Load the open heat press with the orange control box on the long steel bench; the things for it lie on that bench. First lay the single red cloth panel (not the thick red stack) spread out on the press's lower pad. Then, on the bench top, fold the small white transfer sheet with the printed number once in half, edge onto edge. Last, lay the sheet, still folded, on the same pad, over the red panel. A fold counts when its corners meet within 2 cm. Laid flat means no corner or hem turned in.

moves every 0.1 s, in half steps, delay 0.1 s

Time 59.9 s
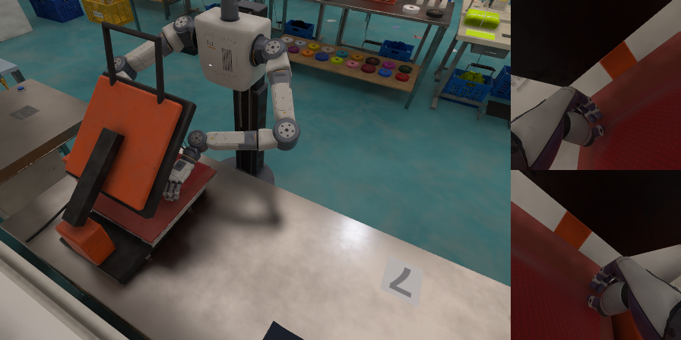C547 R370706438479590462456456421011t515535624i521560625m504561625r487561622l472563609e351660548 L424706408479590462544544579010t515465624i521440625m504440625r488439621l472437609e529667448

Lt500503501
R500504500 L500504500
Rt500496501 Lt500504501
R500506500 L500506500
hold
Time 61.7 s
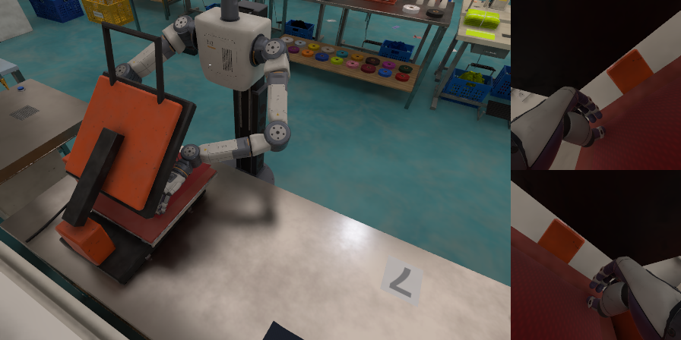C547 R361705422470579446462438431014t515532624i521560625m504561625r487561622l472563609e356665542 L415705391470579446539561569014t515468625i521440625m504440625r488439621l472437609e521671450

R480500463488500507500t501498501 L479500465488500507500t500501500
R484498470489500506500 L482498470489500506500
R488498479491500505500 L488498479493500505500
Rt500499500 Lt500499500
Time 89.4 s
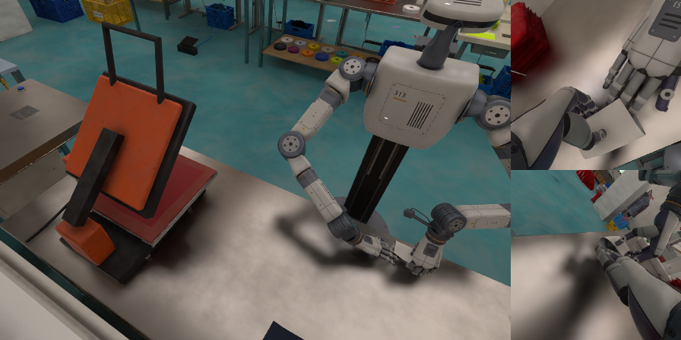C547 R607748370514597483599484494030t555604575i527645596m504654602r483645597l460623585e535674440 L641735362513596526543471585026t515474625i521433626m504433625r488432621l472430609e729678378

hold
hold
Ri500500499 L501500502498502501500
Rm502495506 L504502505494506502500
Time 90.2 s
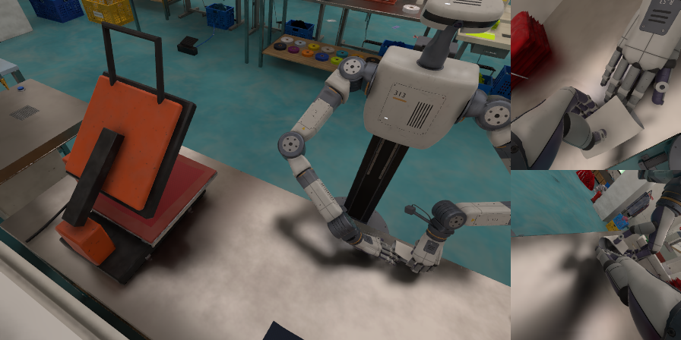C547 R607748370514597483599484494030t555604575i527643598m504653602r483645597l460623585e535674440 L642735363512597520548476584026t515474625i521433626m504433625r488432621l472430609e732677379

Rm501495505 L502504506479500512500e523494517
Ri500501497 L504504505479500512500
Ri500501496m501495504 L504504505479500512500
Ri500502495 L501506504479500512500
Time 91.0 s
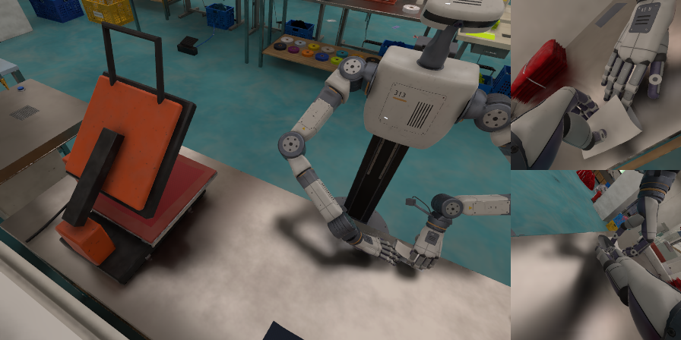C547 R607748370514597483599485494031t555604575i527645593m504653601r483645597l460623585e535674440 L643737364497600495551506586026t515474625i521433626m504433625r488432621l472430609e740676387

hold
R498506501
Li500491500m500492500r500492500l500491500
Li500485501m500488501r500486501l503492500
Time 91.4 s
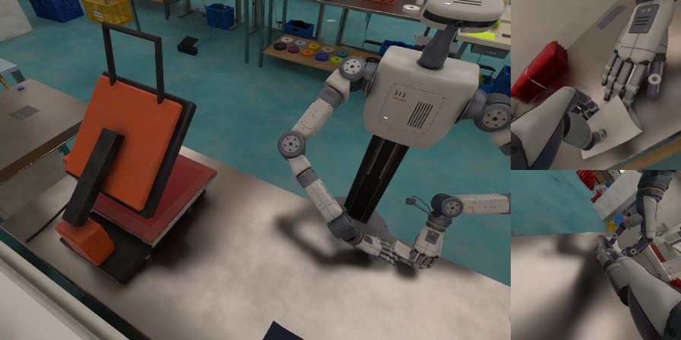C547 R607748370514597483599485494030t555604575i527644596m504654601r483645597l460623585e535674440 L643737365497600494551507586026t515474625i521433626m504432625r488432621l472430609e740676387

Li500484501m500486502r501484502l503488499
Rm501494506 Li500483499m500485501r500484501l502491499
Lt500500499i500485499m500486500r500484499l500492499
Ri500499502 Li500489499m500488499r499487498l500494499
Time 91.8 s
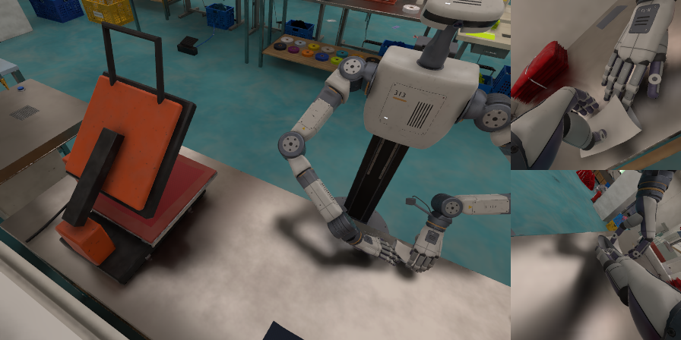C547 R607748370514597483599484494030t555604575i527644596m504653601r483645597l460623585e535674440 L643737364497600494551507586047t515474625i521411626m504414627r488411623l475416609e740676387

Li500494500m500490499r500492499l499495499
Rm501494507 Li500497500l499496499
Ll499497500
Ll500498500
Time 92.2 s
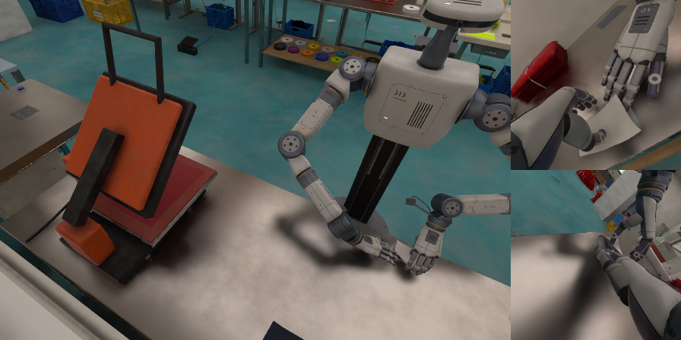C547 R607748370514597483599484494030t555604575i527644597m504653602r483645597l460623585e535674440 L643737364497600494551507586057t515474624i521402626m504402626r488401622l473409608e740676387

Ri500499500 Ll500497500
Rm501495506 Ll499495498
Ri500499501 Ll499495498
Ll499495498
Ll500498499
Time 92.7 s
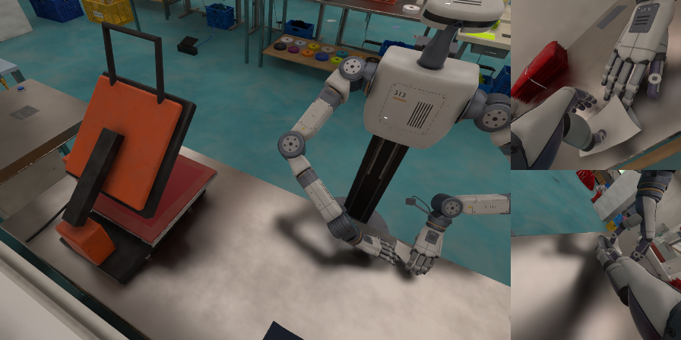C547 R607748370515597483599484494030t555604575i527643597m504654602r483645597l460623585e535674440 L643737364497600494551507586058t514474624i521402626m504402626r488401622l473404606e740676387

L501502497l500499500
L501506497
L499508498
Rm501494505 L500510500
hold
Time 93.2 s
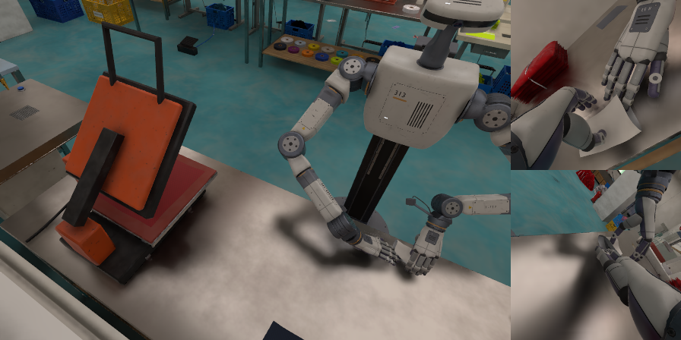C547 R607748370515597482599484494030t555604575i527643597m504653602r483645597l460623585e535674440 L643737364496600494551507586058t514474624i521402626m504402626r488401622l472401605e740676387

hold
Ri500499500
hold
hold
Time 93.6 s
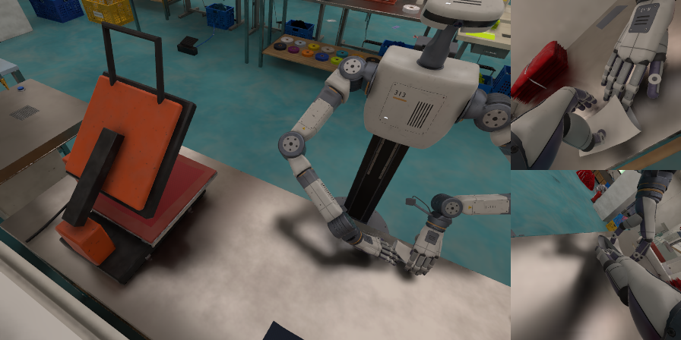C547 R607748370514597483599484494029t555604575i527643597m504653602r483645597l460623585e535674440 L643737365496600494551507586057t514474623i521402626m504402626r488401622l472401605e740676387

R489500500i500500501m502495506
R479496501
R460494502
R451496506501502502500 L501508497
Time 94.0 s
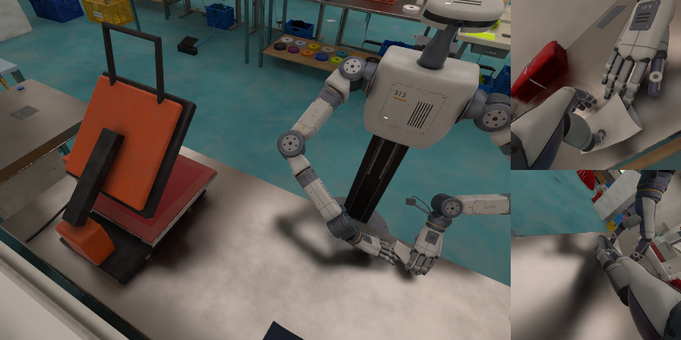C547 R606747370514598483599485494029t555604575i527643597m505652603r483645597l460623585e534674440 L643737364496600494551507586057t514474623i521402626m504402626r488401622l472401605e740676387

R463494514499512503500m500498503e467484525 L501506497
R488492526499522503500m500499501e462478529
R515488535496532501500i500500499m499498502e462470525
R530486540494536502500m499502497e466470519
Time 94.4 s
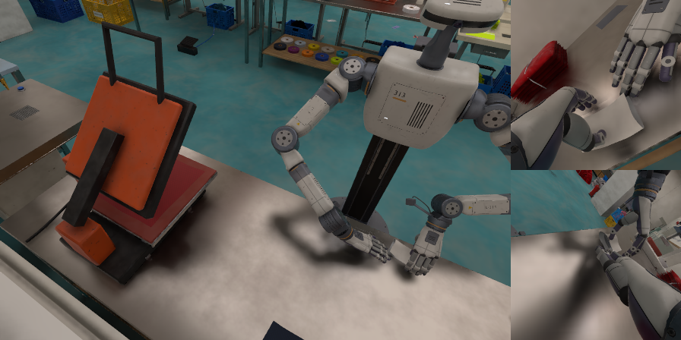C547 R599746373511598481598486487028t555604575i527643597m506650607r483645597l460623585e528671445 L643737364497600494551506586058t514475624i521402626m504402626r488401622l472401605e740676387

R537486542494536500500m499504495e476484522
R537486537495532498500m499504495e491522538 L500506500
R540490526497526497500e507546542
R547494512m500501499
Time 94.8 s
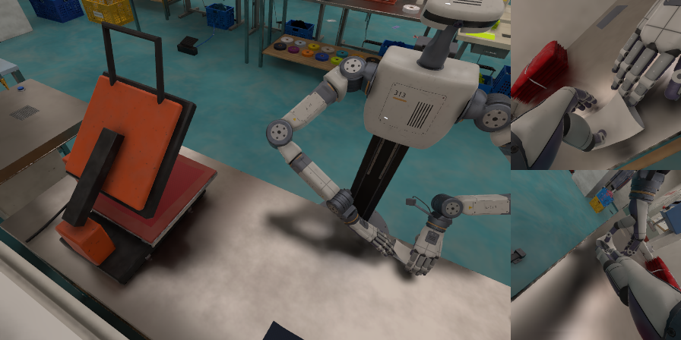C547 R605743381506597475592486465029t555604575i527643596m504652603r483645597l460623585e524669450 L643737364497600494551507586058t514475624i521402626m504402626r488401622l472401605e740676387

R548496501
R542500497
R527502498 L502508499
R513502500
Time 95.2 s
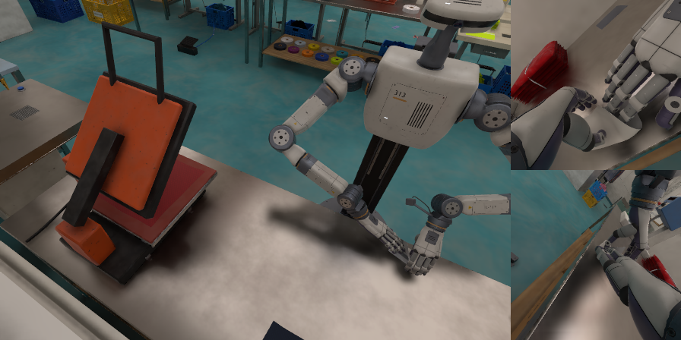C547 R614742382505597474590485459030t555604575i527643596m504653602r483645597l460623585e528677452 L643737364497600494551507586058t514474624i521402626m504402626r488401622l472401605e740676387

L500506500
hold
hold
hold
hold
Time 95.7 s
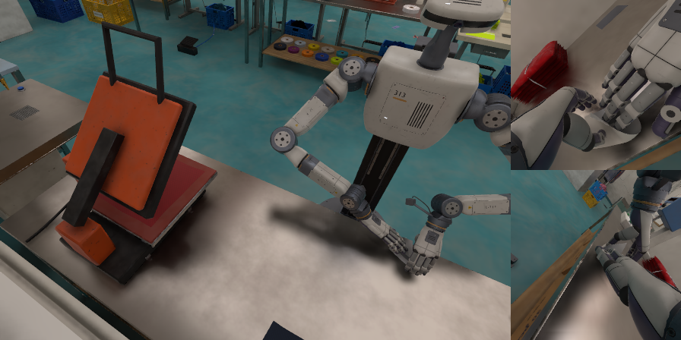C547 R616742382505597474590485459030t555604575i527643596m504653602r483645597l460623585e529678452 L643737364497600494551507586058t514474623i521402626m504402626r488401622l472401605e740676387

R497502499
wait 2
R498500501
R491502503
R479502508
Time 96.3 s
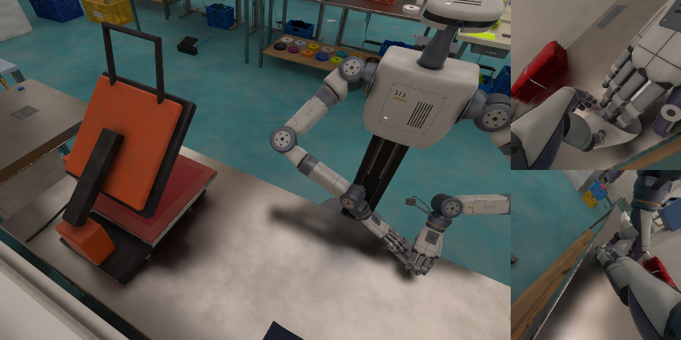C547 R615742382505597474590485459030t555604575i527643596m504653602r483645597l460623585e529677452 L643737364497600494551507586058t514474623i521402626m504402626r488401622l472401605e740676387

R467504514
R459502517
R454500519
R455496517
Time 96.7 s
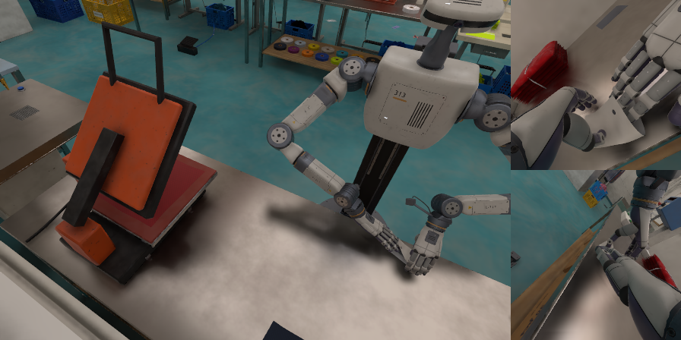C547 R610743385505597474590485459029t555604575i527643596m504653602r483645597l460623585e525675455 L643737364497600494551507586058t514474623i521402626m504402626r488401622l472401605e740676387

R461496517
R473496512
R483498506
hold
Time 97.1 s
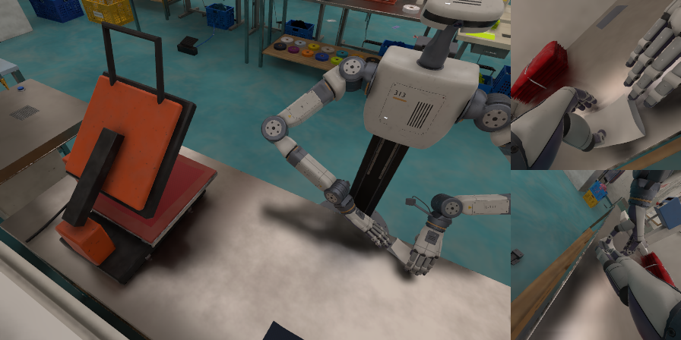C547 R602742388505596474590485459029t555604575i527643596m504653602r483645597l460623585e520671459 L643737364497600494551507586058t514474623i521402626m504402626r488401622l472401605e740676387

hold
hold
R504490499
R509478495
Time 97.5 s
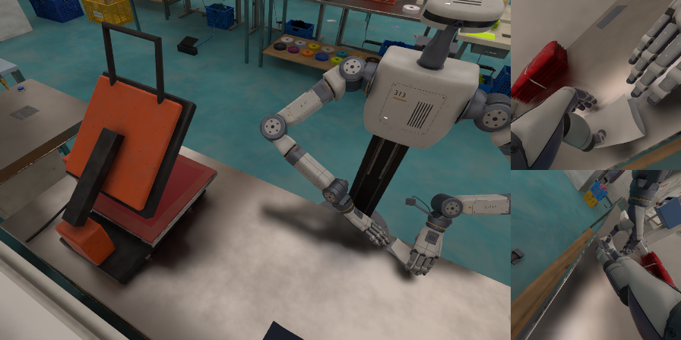C547 R601742389505597474590485459029t555604575i527643596m504653602r483645597l460623585e519670460 L643737364497600494551507586058t514474623i521402626m504402626r488401622l472401605e740676387

R518470491
R527470486
R539482483502500499500
R545498483504500499500
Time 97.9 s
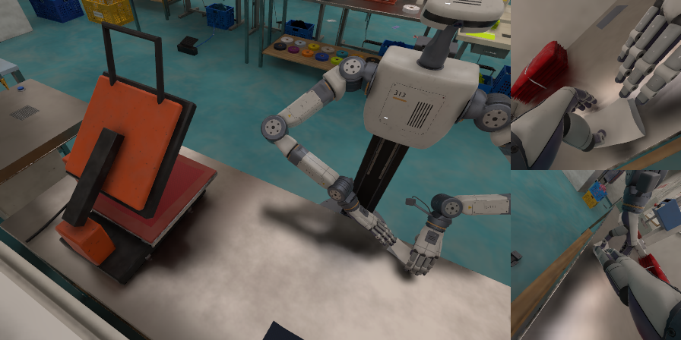C547 R605736387505597474590485459029t555604575i527643596m504653602r483645597l460623585e520670458 L643737364497600494551507586058t514474623i521402626m504402626r488401622l472401605e740676387

R547512483506502498500
R543520484
R527532488502500499500
R515544494
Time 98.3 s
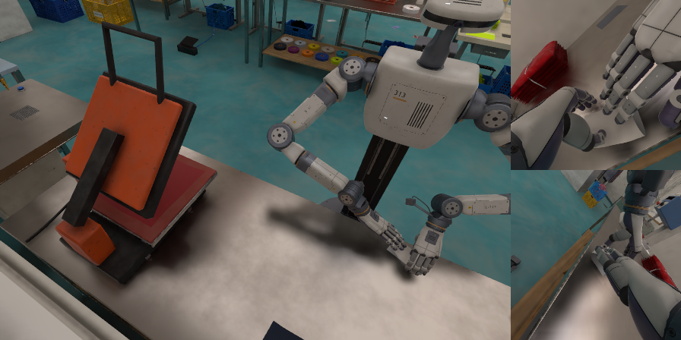C547 R613738384505597477590485458029t555604575i527643596m504653602r483645597l460623585e526674453 L643737364497600494551507586058t514474623i521402626m504402626r488401622l472401605e740676387

R504546499
R502540499
R499528498
R500518500
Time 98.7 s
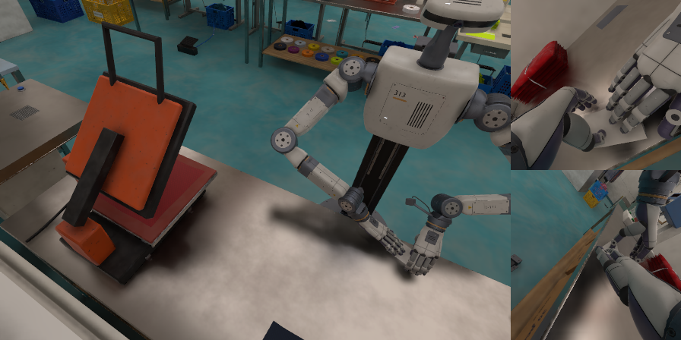C547 R615747383506597477590485458029t555604575i527643596m504653602r483645597l460623585e529678451 L643737364497600494551507586058t514474623i521402626m504402626r488401622l472401605e740676387

R500510500
Ri500499502
hold
Rm501499502 L502508499
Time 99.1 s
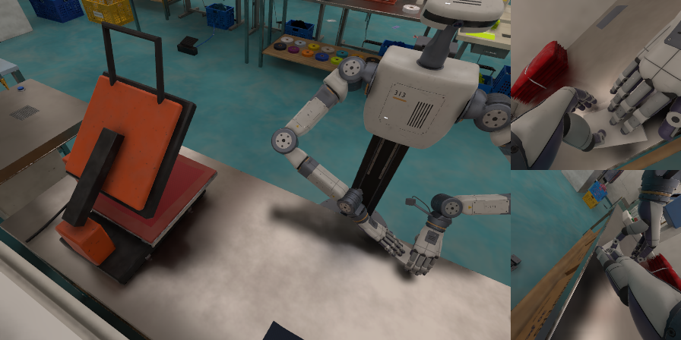C547 R615748383507597477590484459031t555604575i526645595m504654600r483645597l460623585e530679452 L643737364497600494551507586058t514474623i521402626m504402626r488401622l472401605e740676387

Ri501498503m501498502
Rm501498503 L502506499
R497508499i501497503
Lt501500501
R498510501i500497504m501497503
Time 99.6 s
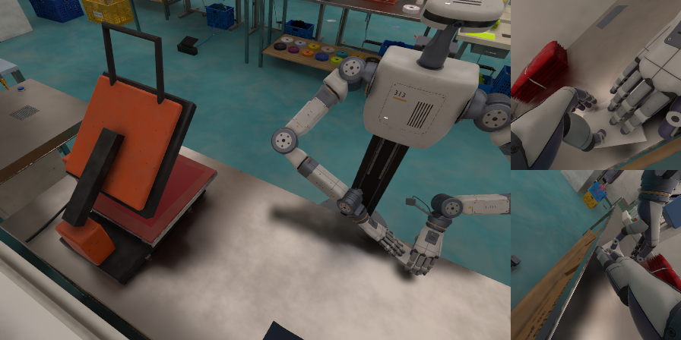C547 R615748383507597477590483459031t555604575i527645595m504655601r483645597l460623585e530679452 L643737364497600494551507586057t514474623i521402626m504402626r488401622l472401605e740676387

Ri500496504m500498502
Ri501496505m500497503
Ri501495505m501496504
hold
Ri501495506
Ri501495506m501496504 L499506498
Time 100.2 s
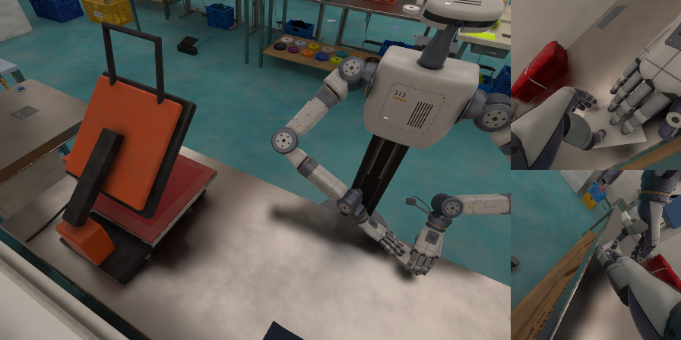C547 R616748383508597476589483459031t555604575i527645595m504654601r483645597l460623585e530679452 L643737364497600494551507586057t514474624i521402626m504402626r488401622l472401605e740676387

R496510500 L500492500
Ri501494506 L504476499498500501500
Rm501497504 L515464494493500503500
Rm501497504 L531462491488498507500
L550466486483498511500
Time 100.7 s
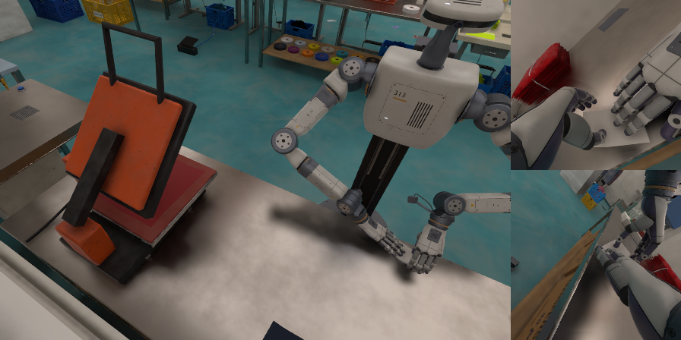C547 R616748383508597476589482459030t555604575i527644596m504654601r483645597l460623585e530679452 L644733364496600492551509586057t515474624i521402626m504402626r488401622l472401605e741674387

Rm501496505 L561470480477498513500
R494512502i500494506 L567474479475498514500
Ri500494507 L563476481476498515500
Rm500496504 L554480484479500512500
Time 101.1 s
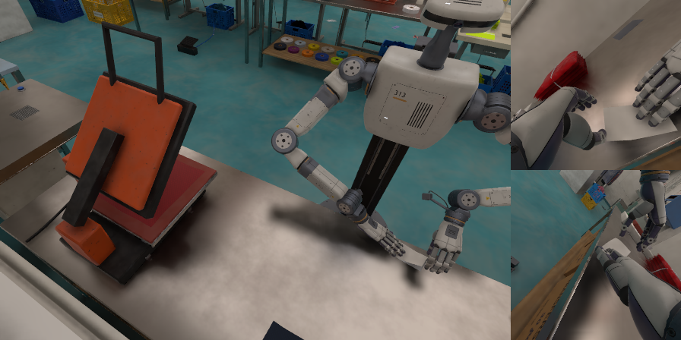C547 R616748383508597476589482459030t555604575i527644596m505654602r483645597l460623585e530679452 L655726360488597478548525584057t515474624i521402626m504402626r488401622l472401605e752660390

Ri501494507 L542486487485500510500
L524492491491500505500
hold
Ri501493507
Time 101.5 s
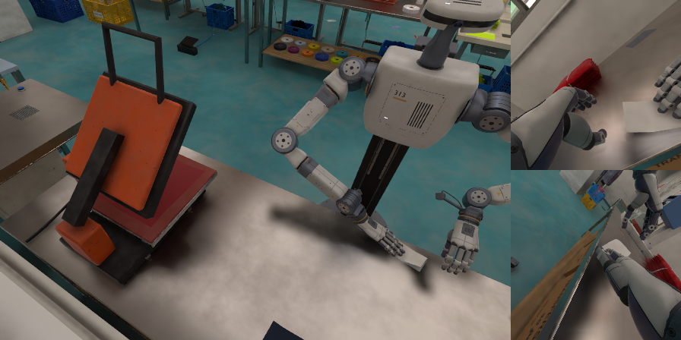C547 R616748383509597476589482459030t555604575i526644596m504653602r483645597l460623585e530679452 L663723357481593467546538581057t515474624i521402626m504402626r488401622l472401605e757648390

hold
hold
R497502499
R497494499
R499480498m501497504
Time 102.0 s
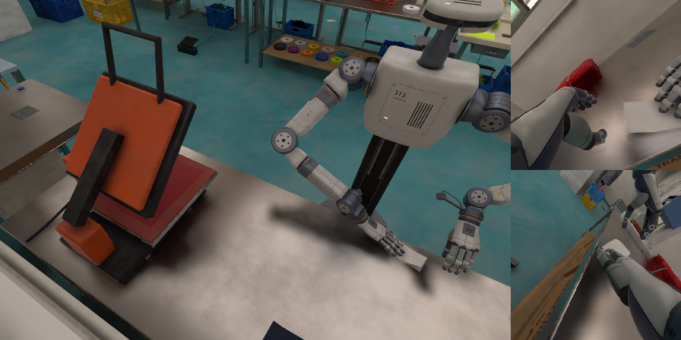C547 R616748383508597476589482459029t555604575i526643597m504653602r483645597l460623585e530679452 L663723357481593467546538581057t515474624i521402626m504402626r488401622l472401605e757648390

R501470497i501495505
R505460496i501498502m500501499
R509462497i500504496m499503497
R513468495i499506494m499503496
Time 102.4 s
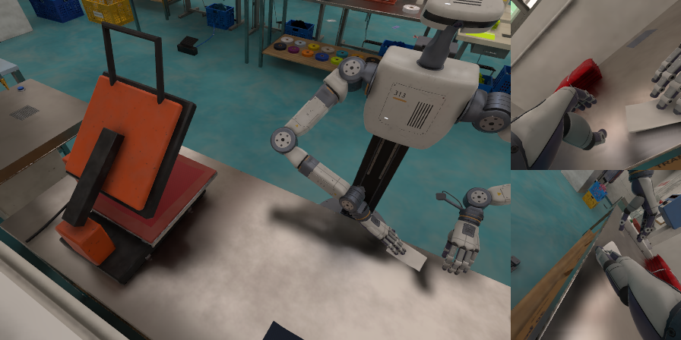C547 R616743383506597477590485458025t555604575i528637603m505650606r483645597l460623585e529677451 L663723357481593467546538581057t515474624i521402626m504402626r488401622l472401605e757648390

R512478493500500500500
R507488495
R504496499m500499500
Rm500499500
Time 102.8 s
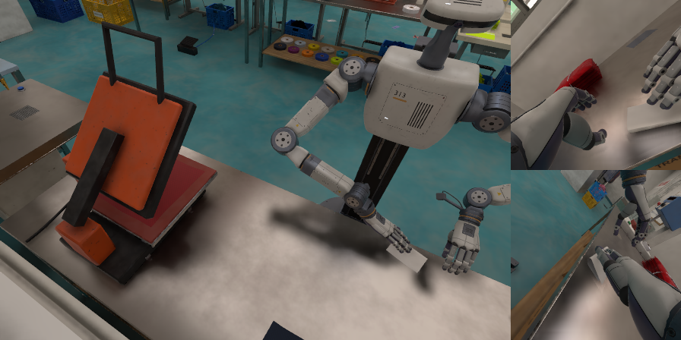C547 R618738382506597477590485458028t555604575i527643597m504651605r483645597l460623585e530677450 L663723357481593467546538581057t515474624i521402626m504402626r488401622l472401605e757648390

Rm500504495
hold
Lt500501500i500499500m500501499
Lt500509502i498497500m500516497r500507500l500502501
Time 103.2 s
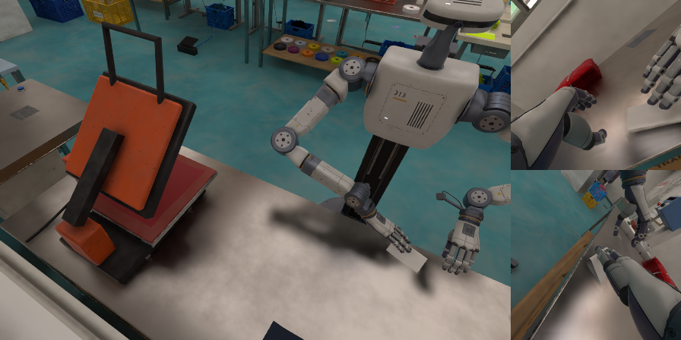C547 R618738382506597477590485458028t555604575i527643597m504650607r483645597l460623585e530677450 L663723357482593467546538581057t515474624i521402626m504402626r488401622l472401605e757648390

Rm500503496 Lt500522502i496495499m500537485r500535492l501518505
Rm500499500 Lt500532499i495495498m502548462r501555470l506549495
Lt500528497m502534457r502546453l507557468
Rm500504495 Lm502515471r502521456l504535453
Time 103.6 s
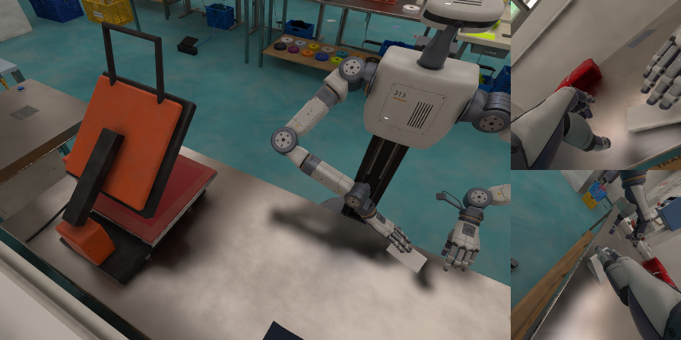C547 R618738382506597477590485458028t555604575i527643597m504650607r483645597l460623585e530677450 L663723357482593467546538581061t515495626i517397625m504441607r488439611l475426610e757648390

Lt500507498r501504479l501510465
Lm500501494
Lr500500498
Ll501500498
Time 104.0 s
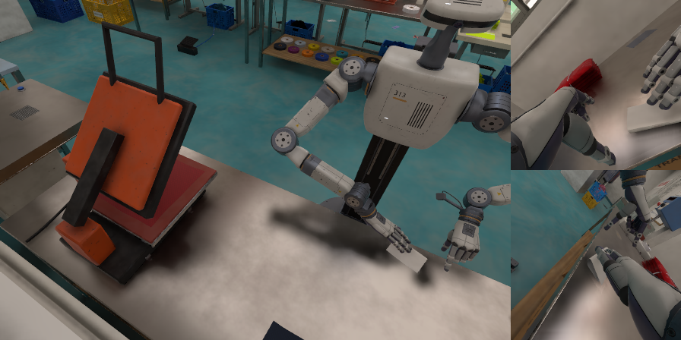C547 R618738382506597477590485458028t555604575i527643597m504650606r483645597l460623585e530677450 L663723357482593467546538581069t515511623i516398625m506456578r490460570l479462564e757648390

R499500496m500499500 L500500504498500501500t500484501i499511500r500500496l500499496
R495500491m500503496 L499502513493504505500t500483501
R492502484 L499504526490510508500t500486501i500511500
R487502477 L499504537486514509500t500487500i500510500
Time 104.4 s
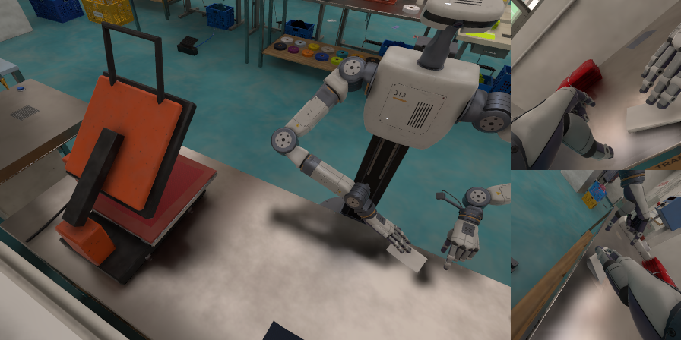C547 R618738381506597477590485458027t555604575i527643597m504648608r483645597l460623585e530676449 L663723358480592466546540579052t515499624i515408626m506456575r490460567l479461560e757649390

R486502473 L497504544483516513500t500486500i500512500
R485502471 L498504546483518513500t500487500i500511500
R485502471 L497506544483518513500t500490500i500511500
R485504471m500499500 L498506541483518513500t500492500i500512500
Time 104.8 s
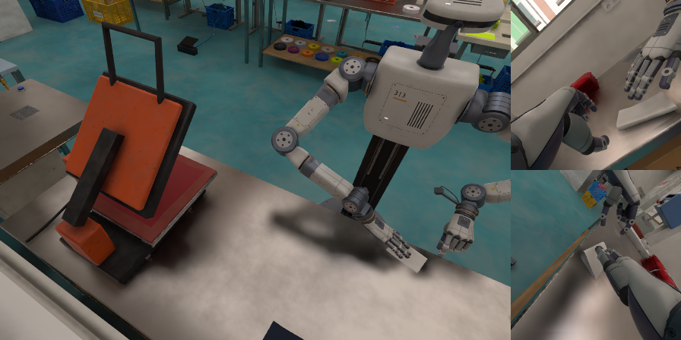C547 R615738376506597477590485458028t555604575i527643597m504650606r483645597l460623585e530674446 L662723366469586459550551570030t515483624i515421626m506456575r490460566l478461559e758649393

R484508474m500503496 L494510541482518515500t500491500i500513500
R488514479 L491514538482514515500t500492500i500507500
R487520483 L484524536484510514500t500496500i500505500e492548520
R488526485 L477534534484506514500t500500499i500503499e486566531
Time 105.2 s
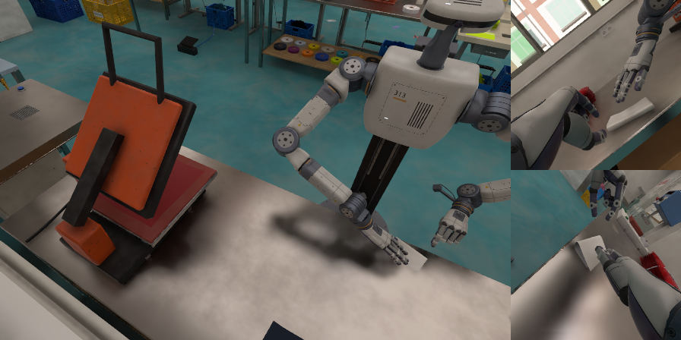C547 R613740371506597477590485458028t555604575i527643597m504649607r483645597l460623585e530672443 L661725374457577453552564557012t515473625i515435626m506456574r490460566l478461559e759653397

R492526490 L472538528485502512500t501496498i501507498m500500499r500500499e483572534
R496524495 L474536522489500511500t500498500i500501500m501500500r500499500
R500520500 L478528517491500510500i499498501m501500500
R500514500 L485520512492500507500i499497501m500500501r500500501
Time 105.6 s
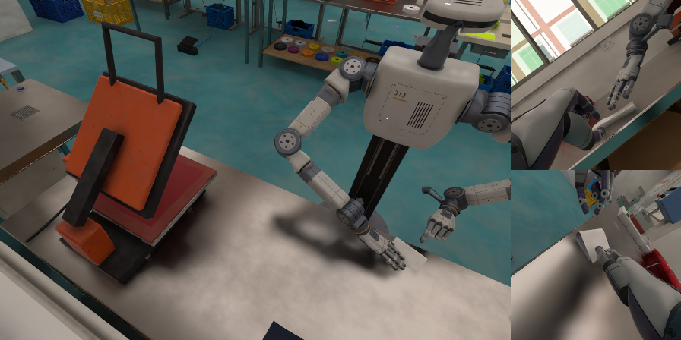C547 R611745369506597477590485458028t555604575i527643597m504650606r483645597l460623585e532673442 L655731379449568447548573549006t515469623i516440625m506456574r490460566l478461559e756666403

R500510500 L492512507495500504500m499500500
R500504500 L497506503
Rm500503495
Rm500503495
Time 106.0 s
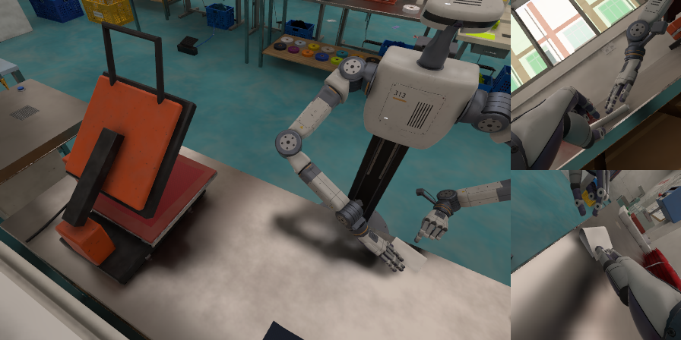C547 R611747369506597477590485458028t555604575i527643597m504651606r483645597l460623585e532674442 L653734381447564445545577546008t515470624i515437626m506456574r490460566l478461559e754671406

Rm500504495
Rm500504494
R500502500m500500499
R500504500
R500506500m500499501
Rm500503497
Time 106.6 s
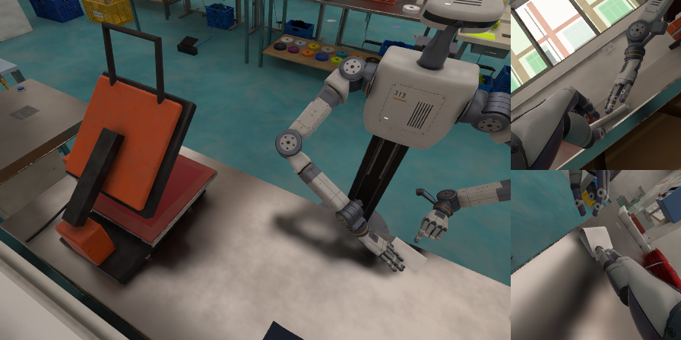C547 R611747369506597477590485458028t555604575i527643597m504651606r483645597l460623585e532674442 L653734381447564445545577546008t515470624i515437626m506456574r490460567l478461559e754671406

Rm501503496
Rm501503496
R500502500m501502496
Rm501503496
Rm501503495
Rm501502495
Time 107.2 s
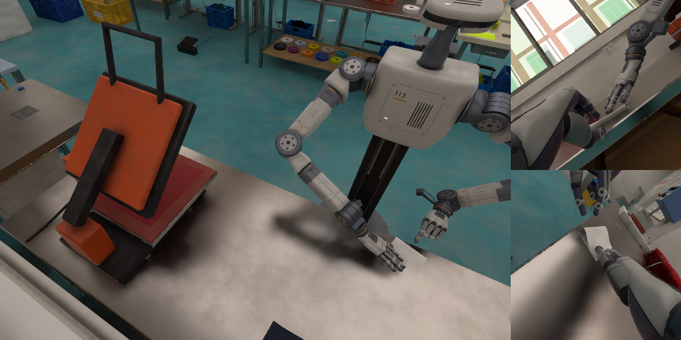C547 R611748369506597477590484458029t555604575i527644597m504653603r483645597l460623585e532674443 L653734381447564445545577546008t515470624i515437626m506456574r490460567l478461559e754671406

R500504500m501502495
Rm500502497
R500504500m500500501
R499504498m500498503
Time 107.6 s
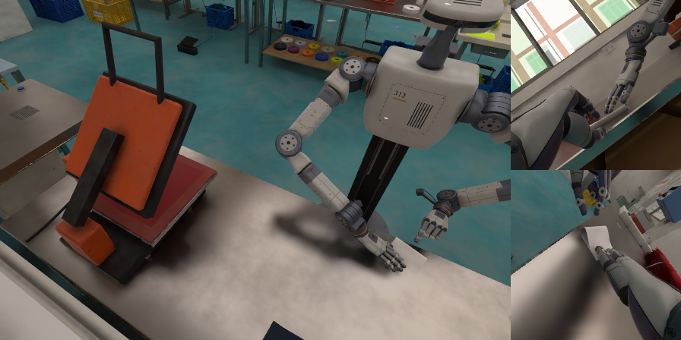C547 R611748369506597477590484458031t555604575i526645595m505655599r483645597l460623585e533674442 L653734381447564445545577546008t515470624i515437626m506456574r490460567l478461559e754671406

Ri501498502
hold
Ri501497503m500499502
hold
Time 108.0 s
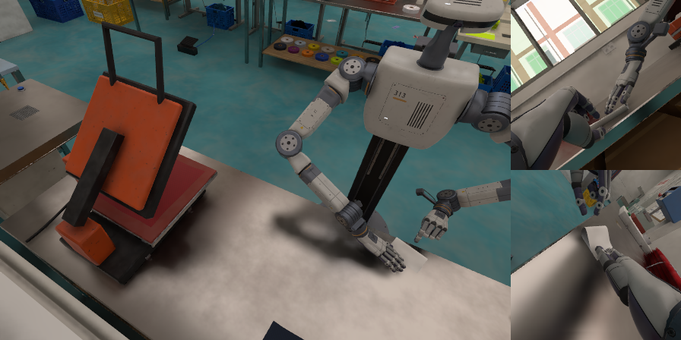C547 R611748369507597477590484458031t555604575i526645595m505654601r483645597l460623585e533674442 L653734381447564445545577546008t515470624i515437626m506456574r490460567l478461559e754671406

Ri501497504
Rm499499501 L493500492
Ri501497504 L482500481
R500506500i501496504m499500500 L474500471
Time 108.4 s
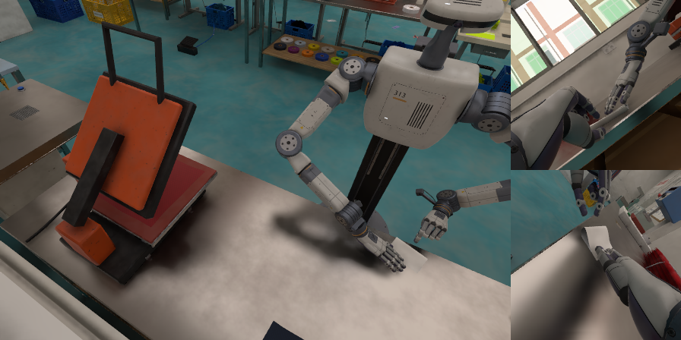C547 R611748369507597477590484458030t555604575i527644596m504654602r483645597l460623585e533674442 L652734380447564445545577546008t515470624i515437626m506456574r490460567l478461559e754672406

Rm500499501 L472500470503502501500
Ri501496504 L473500474
R497504499i501496505 L480502480500500500500
L486502486
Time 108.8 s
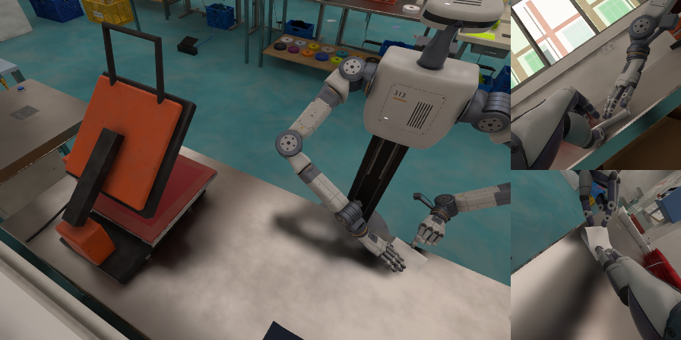C547 R611748369507597477589483458030t555604575i526644596m504653602r483645597l460623585e533675443 L647734375446564446545577546008t515470624i515437626m506456574r490460567l478461559e752674404

R497506499
hold
hold
Ri501495505 Lt500499500i500502500
Lt500495500i501506500
